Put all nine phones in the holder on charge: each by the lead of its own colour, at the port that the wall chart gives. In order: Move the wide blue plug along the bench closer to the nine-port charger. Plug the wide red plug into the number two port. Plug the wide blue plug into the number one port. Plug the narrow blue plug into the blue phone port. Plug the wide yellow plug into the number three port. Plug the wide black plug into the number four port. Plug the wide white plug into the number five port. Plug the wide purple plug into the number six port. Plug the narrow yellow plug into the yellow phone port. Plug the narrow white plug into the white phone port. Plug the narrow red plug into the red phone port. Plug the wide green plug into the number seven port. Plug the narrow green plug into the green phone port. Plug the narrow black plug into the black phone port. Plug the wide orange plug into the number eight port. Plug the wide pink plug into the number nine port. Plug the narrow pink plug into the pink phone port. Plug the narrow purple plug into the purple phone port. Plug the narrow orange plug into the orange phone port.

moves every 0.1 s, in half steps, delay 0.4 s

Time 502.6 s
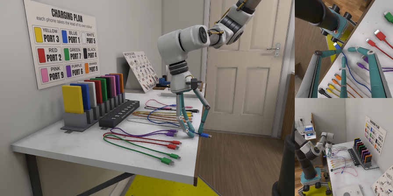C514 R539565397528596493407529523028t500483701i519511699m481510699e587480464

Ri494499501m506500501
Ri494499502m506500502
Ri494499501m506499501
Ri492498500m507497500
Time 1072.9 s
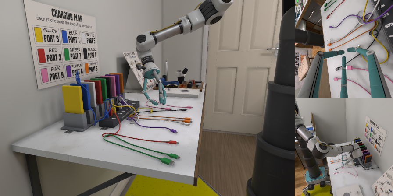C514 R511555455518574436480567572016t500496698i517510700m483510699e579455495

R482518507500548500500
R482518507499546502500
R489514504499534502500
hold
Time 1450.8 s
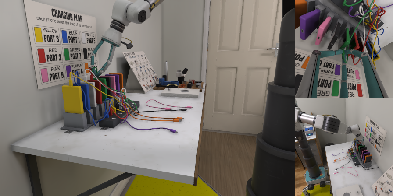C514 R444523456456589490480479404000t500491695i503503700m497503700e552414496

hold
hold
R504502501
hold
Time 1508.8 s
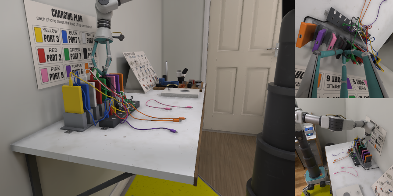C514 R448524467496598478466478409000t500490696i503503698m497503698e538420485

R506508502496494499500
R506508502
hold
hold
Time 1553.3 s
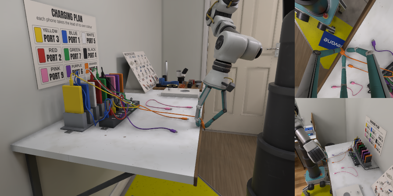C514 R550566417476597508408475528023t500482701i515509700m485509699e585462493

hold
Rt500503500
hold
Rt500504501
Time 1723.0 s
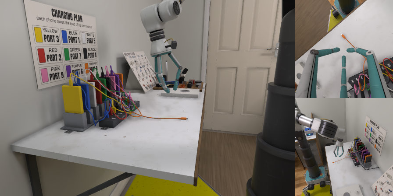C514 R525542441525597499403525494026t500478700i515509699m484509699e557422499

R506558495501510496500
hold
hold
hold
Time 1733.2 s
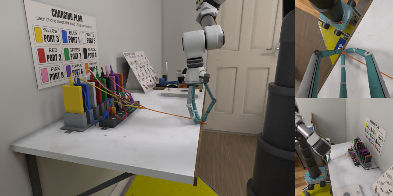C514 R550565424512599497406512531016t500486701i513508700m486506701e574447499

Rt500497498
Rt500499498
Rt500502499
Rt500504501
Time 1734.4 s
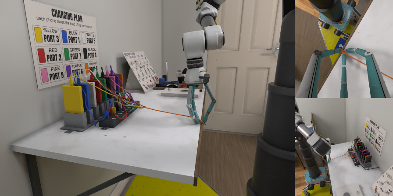C514 R550565424512599497406512531016t500484701i513508700m490507701e574447499

Rt500500498
Rt500502499
hold
R502504501500498503500t500503502m501501500
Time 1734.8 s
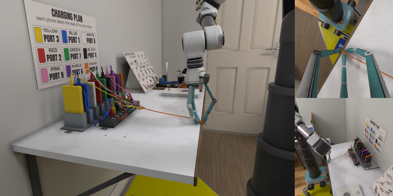C514 R549565424512599497406512531017t500484699i513508700m489507701e574447499

R504504501503498510500t500504502
R509504502507500518500t500504502m501501499
R510506500508500523500t500505500
R509506502508500523500t500505498m499500500
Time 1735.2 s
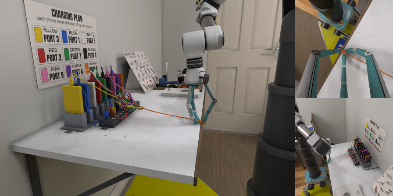C514 R549565424511599497405512530017t500484700i513508700m489507701e574447499

R506508502506498522500t500504498
R504508501506498519500t500501498
R504508501506498519500t500500498
R506506502507498520500t500500498e531522496
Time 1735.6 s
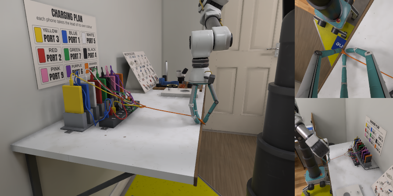C514 R550565423501600500405501530015t500485701i513508700m490507700e578450499

R507506500506498522500
R507506500506500522500t500501501e542528494
R507506500506500522500t500503502
R506506502506500519500t500504502
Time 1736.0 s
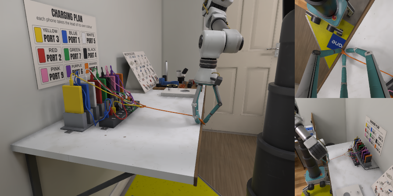C514 R551565423489599504405489529016t500484698i513508700m489507700e583453499

Rt500504502
Rt500503501
R496506505502500504500t500501500
Rt500501499
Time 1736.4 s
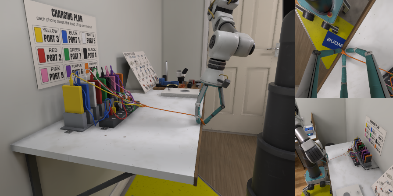C514 R552565423478597507407477528016t500485700i513508700m489507700e589457498

Rt500500498
Rt500499498
Rt500499498
hold
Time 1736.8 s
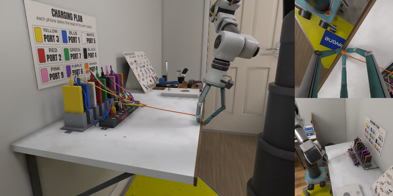C514 R552565423477597508407476528016t500485700i513508700m489507700e590458497

Rt500502500
R499504502t500504502
hold
Rt500504502
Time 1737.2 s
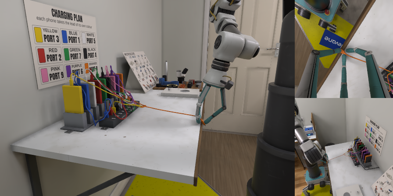C514 R551565423477597508407475528017t500483698i513508700m489507700e590458497

Rt500505501
Rt500505500
Rt500506497
Rt500503497
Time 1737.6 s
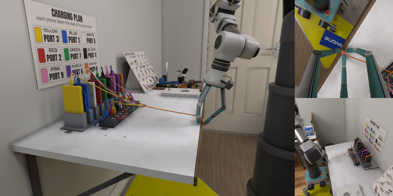C514 R552565423477597508407476528017t500484701i513508700m489507700e590458497

Rt500500498
Rt500501498
hold
Rt500504499
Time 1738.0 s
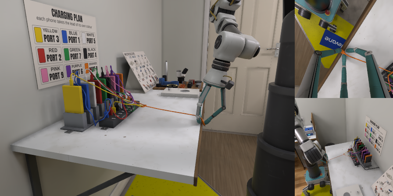C514 R552565423477597508407476528016t500485700i513508700m489507700e590458497

Rt500505501
Rt500504502
hold
Rt500504501
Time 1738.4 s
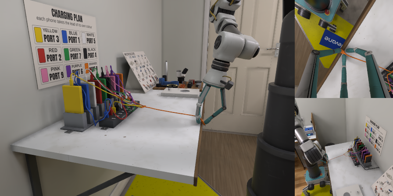C514 R551565423477597508407475528017t500483698i513508700m489507700e590458497

Rt500505499
Rt500506498
Rt500505497
Rt500503497
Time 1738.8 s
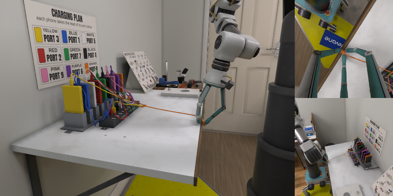C514 R552565423477597508407476528017t500484701i513508700m489507700e590458497

Rt500503497
Rt500503498
Rt500504500
Rt500504502
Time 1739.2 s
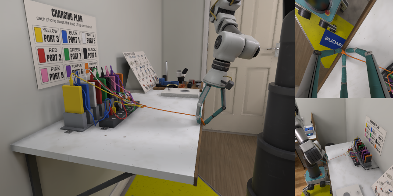C514 R552565423477597508407476528016t500485699i513508700m489507700e590458497

hold
Rt500504501
Rt500505500
Rt500505499
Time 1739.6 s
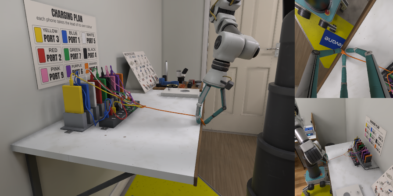C514 R552565423477597508407475528017t500484699i513508700m489507700e590458497

Rt500506497
Rt500504497
hold
Rt500503498
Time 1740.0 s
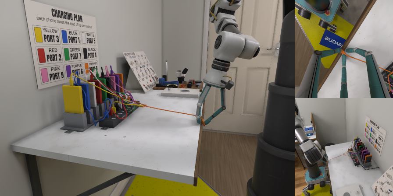C514 R552565423477597508407476528017t500484701i513508700m489507700e590458497

hold
Rt500504499
Rt500505501
Rt500504502
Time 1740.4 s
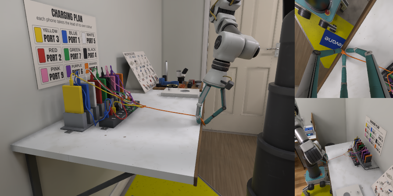C514 R552565423477597508407476528017t500484698i513508700m489507700e590458497

hold
hold
Rt500505499
Rt500506497
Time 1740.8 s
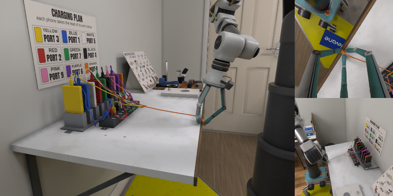C514 R552565423477597508407476528017t500484701i513508700m489507700e590458497

Rt500505497
Rt500503497
Rt500504498
hold
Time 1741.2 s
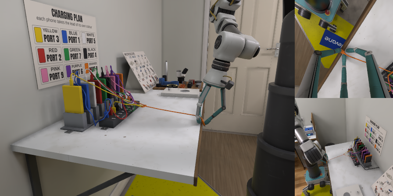C514 R552565423477597508407476528016t500485700i513508700m489507700e590458497

Rt500505500
Rt500505501
Rt500504502
hold
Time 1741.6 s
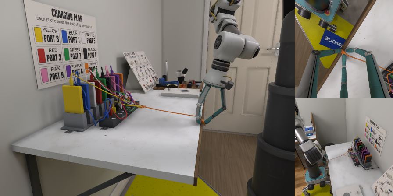C514 R552566423477597508407476528016t500484698i513508700m489507700e590458497

hold
Rt500505498
Rt500504497
Rt500502497
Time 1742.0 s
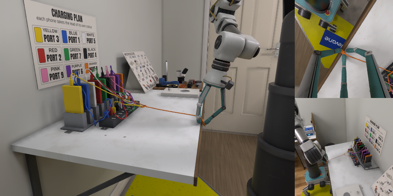C514 R552565423477597508407476528017t500484701i513508700m489507700e590458497

hold
Rt500503498
Rt500504499
Rt500505500
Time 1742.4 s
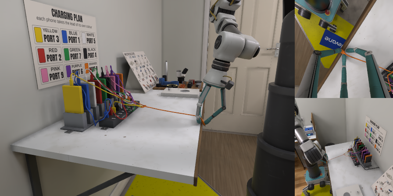C514 R551565423477597508407476528017t500484699i513508700m489507700e590458497

Rt500504502
hold
Rt500504501
Rt500505499
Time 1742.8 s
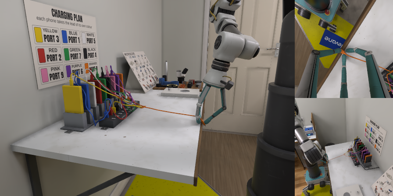C514 R551566423477597508407475528017t500484699i513508700m489507700e590458497

Rt500506498
Rt500506497
Rt500505497
hold
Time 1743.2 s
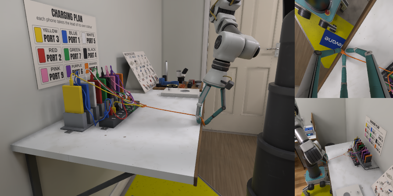C514 R552565423477597508407476528017t500484701i513508700m489507700e590458497

Rt500504498
hold
Rt500505499
Rt500505501
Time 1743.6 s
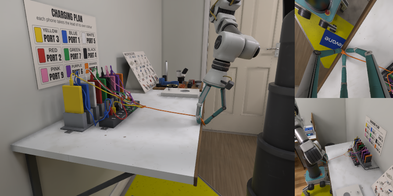C514 R552566423477597508407476528016t500484699i513508700m489507700e590458497

Rt500504502
hold
hold
Rt500505498
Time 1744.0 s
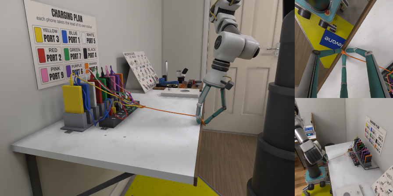C514 R552565423477597508407476528016t500484700i513508700m489507700e590458497

Rt500505497i493496500m505496499
Rt500503497
Rt500503497
Rt500504498i493495498m504497499
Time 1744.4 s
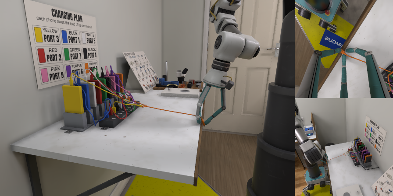C514 R552565423477597508407476528017t500484701i513508700m489507700e590458497

Rt500505499i492493497m506496499
Rt500506501i492492497m507496499
Rt500504501i493492496m507496498
Rt500505501i494494496m504499498
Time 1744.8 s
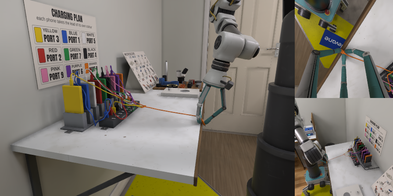C514 R551566423477597508407475528008t500483698i506504700m493504700e590458497

Rt500507500i497498498m501501499
Rt500509498i500501500m500502500
Rt500511497i501502501
Rt500508497
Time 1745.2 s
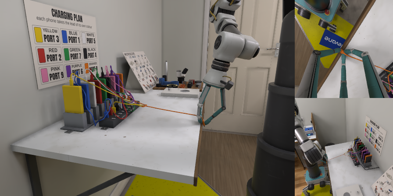C514 R551566423477597508407475528006t500482701i505501699m495501700e590458497

Rt500507497
Rt500505497i500499499
Rt500505497i500497498m501498498
Rm501497498
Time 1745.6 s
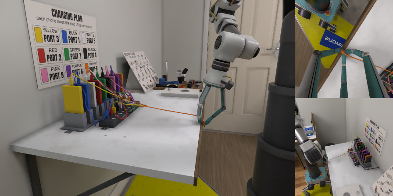C514 R552566423477597508407476528007t500484701i506504700m494504700e590458497

Rt500507498i499496498m501497498
R498502499510500503500t500508499i498496499
R499504494522500507500
R499504492531498508500
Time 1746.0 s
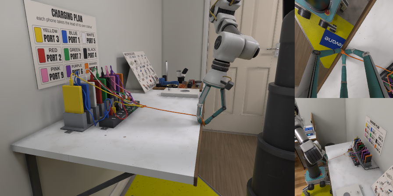C514 R551566423477597508407475528007t500483699i506503699m494503699e590458497

R499504492534498508500
R499502494525498506500
R498502499516500505500
hold
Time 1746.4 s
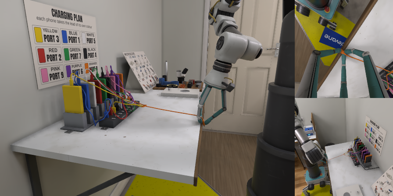C514 R552566423474595519408470524007t500483700i505503699m494503699e587463493

hold
hold
Rt500501500i499500501m499501501
Ri497499501
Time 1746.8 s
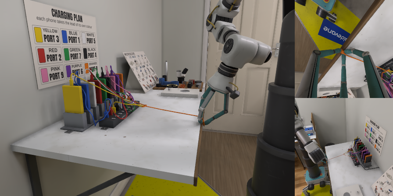C514 R552566423473592528408466521007t500483700i506503699m494503699e584469488

Rt500508498i492496497m508496497
Rt500509497i492495496
R504504501
R510502500m508496497
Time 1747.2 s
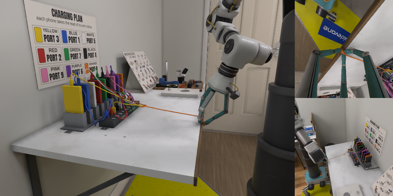C514 R552565423472592528408466521008t500482700i505503700m493504700e584469487

R510492500t500509497i492496496m509495496e498496503
R507482500t500509497i491494495m511494495e495490506
R493466502t500509497i489493494m512493494e492484511
R482458507t500510497i488492494m513492494e489480514
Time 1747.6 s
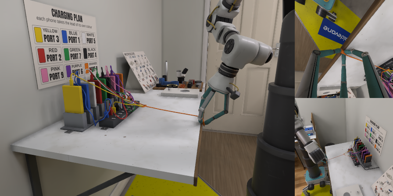C514 R552565423472592528408466521005t500485699i504503699m494504699e584470487

R481466506t500511497i486491493m514491494
Rt500512497i485491493m515491493
R499496502500500500500t500513496i484490492m516490492
R502500501t500514495i482489491m518489491
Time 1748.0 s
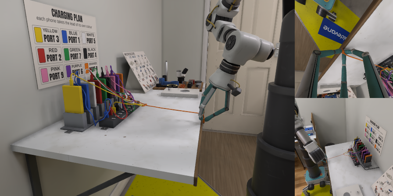C514 R551561423472592528408466521003t500486698i504503699m495503698e583468489

Rt500515495i481489490m519489491
R502502501500498500500t500516494i480488489m520488490
R503500502497484498500t500517494i478487489m521487489
R502500504494470495500t500518493i477487488m523486488e530472530
